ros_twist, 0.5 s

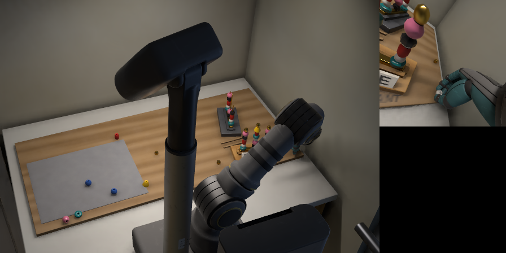R 330 -424 33, 0 0 -100, 79 -61 0, 7, tips 13 31 103, 20 50 105, 5 50 105. Base. Camera -589 386 1160, 68 -31 -67, -38 -92 5

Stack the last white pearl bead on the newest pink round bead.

twist: {linear: {x: 0.134, y: 0.083, z: 0.160}, angular: {x: 0.00, y: 0.01, z: -0.56}}
gripper: {position: 0.000}
thumb: {thumb_x: 0.000, thumb_y: 0.002, thumb_z: 0.000}
index: {index_x: 0.000, index_y: 0.000, index_z: 0.000}
middle: {middle_x: 0.001, middle_y: -0.003, middle_z: -0.001}
cmd_vel: {linear: {x: 0.000, y: 0.000}, angular: {z: 0.000}}
